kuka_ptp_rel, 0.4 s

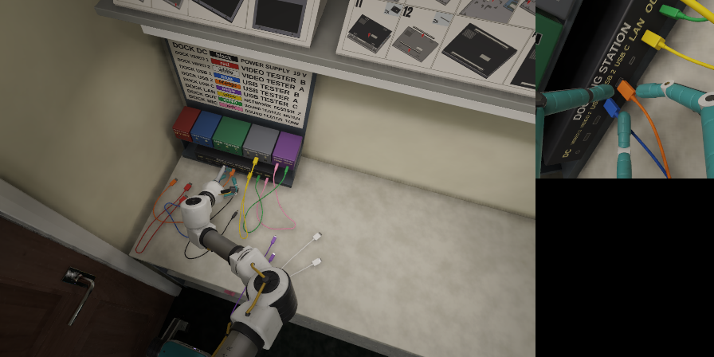R joints 75 19 -115 84 15 -57 -75, 774 6 68, 79 3 -61, -61 -2 -79, 29, tips 0 -20 199, 18 10 199, -18 10 199. Torso joints 465. Base. Camera 300 -313 1097, 44 15 -88, 34 -94 1

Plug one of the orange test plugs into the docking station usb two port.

PTP_REL {A1 -1.71, A2 -1.00, A3 -0.24, A4 -3.12, A5 -2.39, A6 1.38, A7 1.24}
GRIP(9.5)
SET_thumb({thumb_x 0.0, thumb_y 6.4, thumb_z -0.9})
SET_index({index_x -6.6, index_y -3.7, index_z -1.4})
SET_middle({middle_x 6.6, middle_y -3.2, middle_z -1.5})
